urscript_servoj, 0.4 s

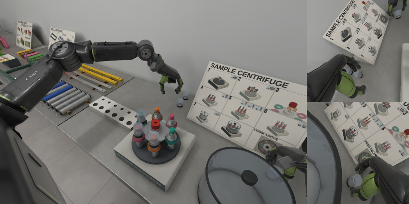R joints 91 53 -94 48 117 -59 -43, 620 -441 43, 0 0 -100, 86 51 0, 48, tips 15 15 124, 23 78 125, 6 78 125, -10 40 66, -21 39 60. L joints 111 16 -109 62 111 -52 4, 634 25 158, 0 0 -100, -77 64 0, 48, tips 15 -15 124, 24 -79 125, 6 -79 125, -10 -40 66, -22 -40 59. Torso joints 327. Base. Camera 164 -307 550, 57 54 -62, 67 -74 -3
servoj([1.5835, 0.9302, -1.6388, 0.8464, 2.0377, -1.0222, -0.7482]) # right
rq_move(127) # right
set_thumb([0.015, 0.015, 0.124]) # right
set_index([0.023, 0.078, 0.125]) # right
set_middle([0.006, 0.078, 0.125]) # right
set_ring([-0.010, 0.040, 0.066]) # right
set_little([-0.021, 0.039, 0.060]) # right
servoj([1.9350, 0.2820, -1.8986, 1.0864, 1.9430, -0.9009, 0.0644]) # left
rq_move(127) # left
set_thumb([0.015, -0.015, 0.124]) # left
set_index([0.024, -0.079, 0.125]) # left
set_middle([0.006, -0.079, 0.125]) # left
set_ring([-0.010, -0.040, 0.066]) # left
set_little([-0.022, -0.040, 0.059]) # left
set_torso([0.327])
set_base([0.000, 0.000, 0.0000])

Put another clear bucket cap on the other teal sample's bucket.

servoj([1.5685, 0.9315, -1.6344, 0.8481, 2.0391, -1.0109, -0.7543]) # right
set_middle([0.006, 0.079, 0.125]) # right
set_little([-0.021, 0.039, 0.059]) # right
set_thumb([0.015, -0.016, 0.124]) # left
set_ring([-0.010, -0.040, 0.065]) # left
set_base([0.000, 0.000, 0.0001])
